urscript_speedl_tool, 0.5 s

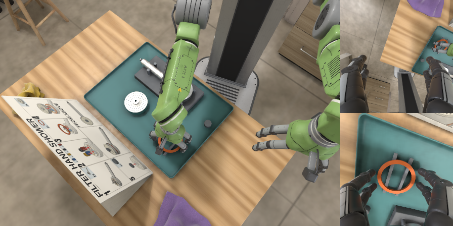R -7 863 252, 0 100 0, -92 0 40, 93, tips 19 -54 147, 18 56 147, -18 56 147, -18 -55 147. L 280 593 143, 0 100 0, -93 0 37, 126, tips 18 74 147, 18 -74 147, -18 -74 147, -18 74 147. Base. Camera 887, -1 92 38, 100 1 0

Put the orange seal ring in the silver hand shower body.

speedl(in_tool([0.001, 0.001, 0.004, 0.00, 0.00, 0.00]), a=5) # right
rq_move(88) # right
set_thumb([0.000, -0.006, -0.001]) # right
set_index([0.000, -0.015, -0.001]) # right
set_middle([0.000, -0.015, -0.001]) # right
set_ring([0.000, 0.017, 0.000]) # right
speedl(in_tool([0.000, 0.000, 0.000, 0.00, 0.00, 0.00]), a=5) # left
rq_move(0) # left
set_thumb([0.000, 0.000, 0.000]) # left
set_index([0.000, 0.000, 0.000]) # left
set_middle([0.000, 0.000, 0.000]) # left
set_ring([0.000, 0.000, 0.000]) # left
set_base([0.000, 0.000, 0.000])
